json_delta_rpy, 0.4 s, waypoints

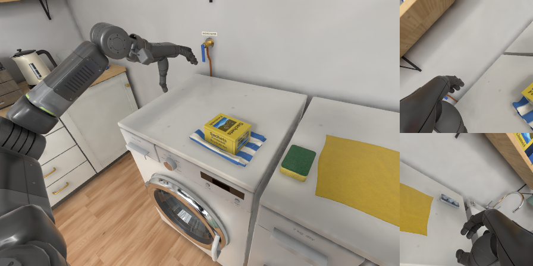R 399 -261 185, 27 -10 -96, 90 -33 29, 28, tips 15 25 124, 24 68 125, 6 68 125, -10 40 66, -21 39 59. L 567 464 195, 39 1 -92, -90 23 -38, 96, tips 15 19 119, 21 -113 120, 4 -113 122, -12 -114 118, -28 -111 97. Head 36 32. Camera 146 54 427, 59 50 -63, 58 -81 -9

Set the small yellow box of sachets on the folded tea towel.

{"right": {"thumb": {"thumb_x": 0.0, "thumb_y": 0.1, "thumb_z": 0.0}, "middle": {"middle_x": 0.0, "middle_y": -0.1, "middle_z": 0.0}, "ring": {"ring_x": -0.1, "ring_y": -0.2, "ring_z": -0.7}, "little": {"little_x": 0.3, "little_y": 0.0, "little_z": 0.0}}, "left": {"position": {"x": 0.2, "y": 7.7, "z": 1.3}, "rotation": {"roll": -0.3, "pitch": -0.1, "yaw": -0.2}, "thumb": {"thumb_x": 0.0, "thumb_y": 0.2, "thumb_z": -0.1}, "index": {"index_x": 0.0, "index_y": -0.7, "index_z": -0.1}, "middle": {"middle_x": 0.1, "middle_y": 0.3, "middle_z": 0.3}, "little": {"little_x": 0.5, "little_y": 0.2, "little_z": 0.4}}, "head": {"pan": -0.1, "tilt": 0.0}}
